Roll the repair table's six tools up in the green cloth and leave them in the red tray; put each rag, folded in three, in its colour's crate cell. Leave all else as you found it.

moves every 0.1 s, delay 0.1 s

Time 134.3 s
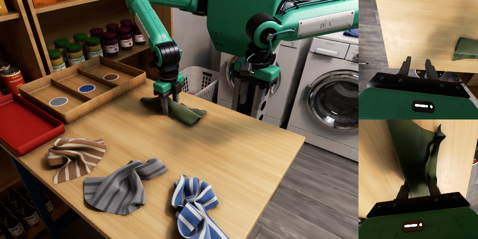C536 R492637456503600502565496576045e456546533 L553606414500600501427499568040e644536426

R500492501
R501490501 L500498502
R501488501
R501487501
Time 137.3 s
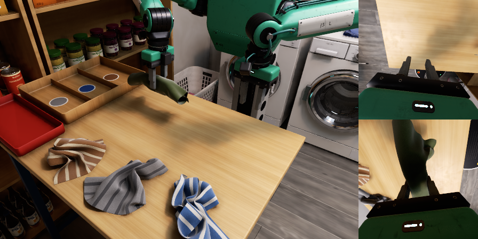C536 R482611455495600494562508578042e454531543 L553606414500600501427499568040e644536426

hold
hold
hold
hold
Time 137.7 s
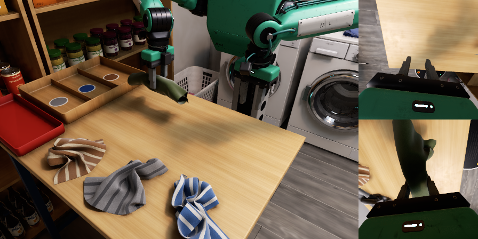C536 R482611455495600494562508578042e454531543 L553606414500600501427499568040e644536426

B502501500
B504501500
B505501500
B506502500
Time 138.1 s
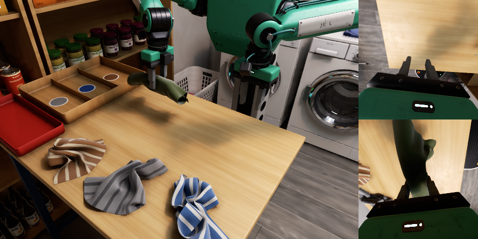C536 R481611454495600494562508578042e454531542 L552606413500600501427499568040e643536426

B507502500
B508502500
B509503500
B509503500
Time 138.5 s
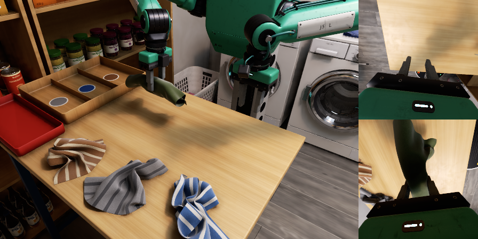C536 R480611451495600494562508578042e452531539 L551606410500600501427499568040e642536423

B509503500
B510503500
B510503500
B509503500
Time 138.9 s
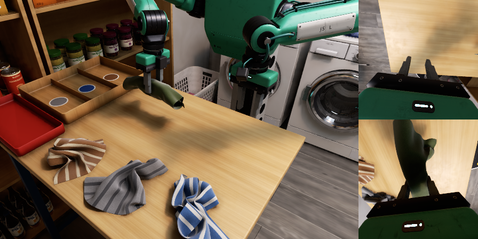C536 R478611447495600494562508578042e451531535 L549606406500600501427499568040e640536419

B508502500
B507502500
B507502500
B506502500
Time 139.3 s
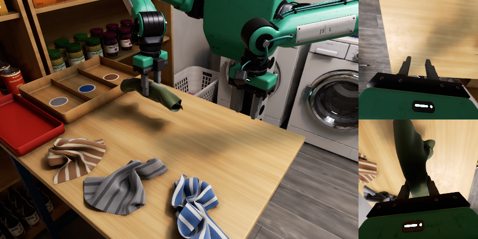C536 R477611443495600494562508578042e449531532 L548606403500600501427499568040e639536415

B504501500
hold
B501500500
hold
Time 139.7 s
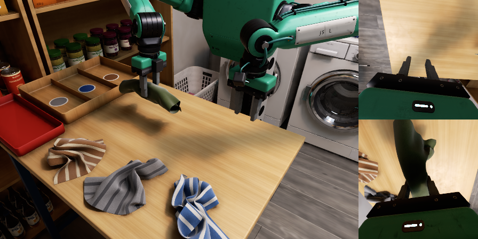C536 R476611442495600494562508578042e448531530 L547606401500600501427499568040e638536413

B502501500
B504501500
B505502500
B506502500
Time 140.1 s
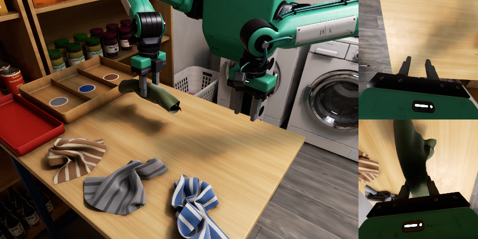C536 R476611441495600494562508578042e448531529 L546606400500600501427499568040e638536412

B507502500
B508502500
B509503500
B510503500
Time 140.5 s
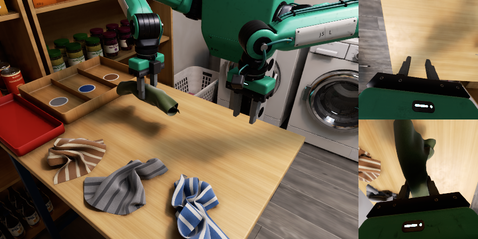C536 R474611438495600494562508578042e447531526 L545606397500600501427499568040e636536410

B510503500
B509503500
B509503500
B509502500
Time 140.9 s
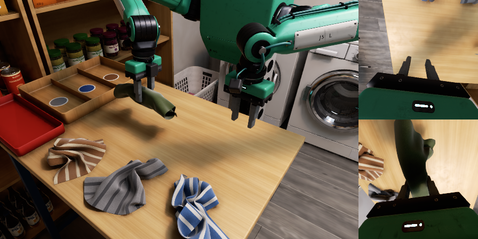C536 R472611433495600494562508578042e445531522 L543606393500600501427499568040e635536405

B508502500
B507502500
B506502500
B505501500
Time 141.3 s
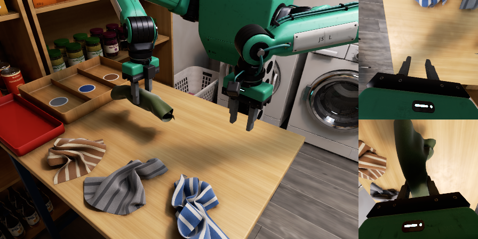C536 R471611430495600494562508578042e443531519 L542606390500600501427499568040e633536402

hold
B501501500
hold
B502500500
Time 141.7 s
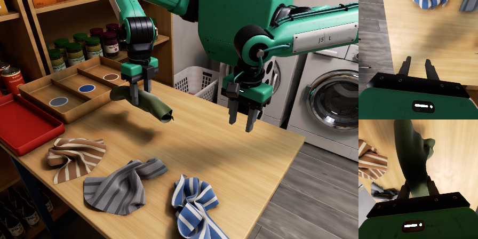C536 R470611429495600494562508578042e443531518 L541605389500600501427500568040e632536401

B503501500
B505502500
B506502500
B507502500
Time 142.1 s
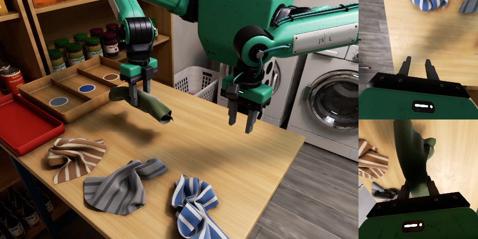C536 R470611428495600494562508578042e442531516 L541606387500600501427499568040e632536399

B508502500
B509502500
B509503500
B510503500
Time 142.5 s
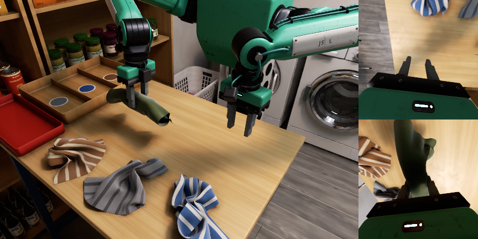C536 R468611424495600494562508578042e441531513 L539606384500600501427499568040e630536396

B510503500
B509503500
B508502500
B508502500
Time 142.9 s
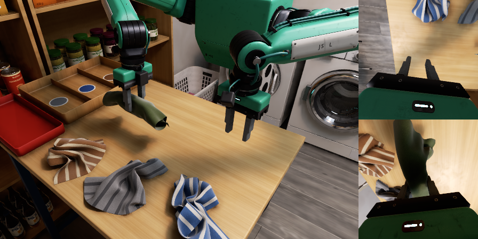C536 R466611420495600494562508578042e439531509 L537606380500600501427499568040e629536392

B507502500
B506502500
B505501500
hold
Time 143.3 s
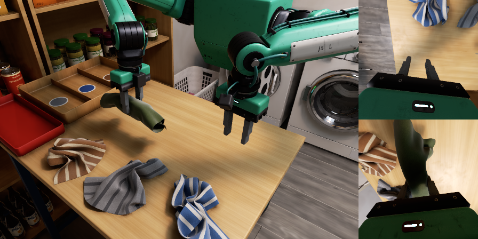C536 R465611417495600494562508578042e437531506 L536606377500600501427499568040e627536389

B501501500
B501501500
B502501500
B504501500
